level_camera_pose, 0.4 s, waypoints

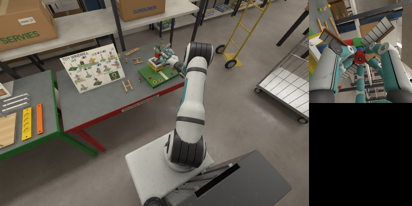R 77 646 890, -59 0 81, 75 -38 54, 41, tips 0 -28 147, 27 -8 146, 17 23 147, -17 23 146, -27 -9 147. Base. Camera 888, 0 83 55, 100 0 0
R519661472441500581575462554041t500500500i500500500m500500500r500500500l500500500 B500500500

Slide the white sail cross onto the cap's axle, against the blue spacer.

R519662473441500581575462554032t500505500i494502500m496496500r503496500l505502500
